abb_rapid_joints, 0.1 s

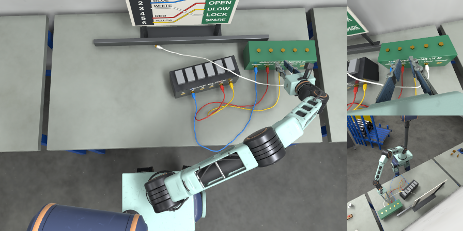R joints 68 55 11 72 -128 -48 -107, 529 -514 153, 74 10 -66, 15 -99 2, 28. Torso joints 425. Base. Camera 77 -34 1352, 20 -1 -98, -4 -100 0
MoveAbsJ [68.5,55.5,11.5,71.5,-128.1,-48.4,-106.6], vmax, fine, tool0;
g_MoveTo 27.6;
Set_torso [425.0];
Set_base [0.0,0.0,0.0];

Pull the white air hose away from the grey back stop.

MoveAbsJ [66.2,52.4,13.3,74.5,-131.7,-50.3,-106.2], vmax, fine, tool0;
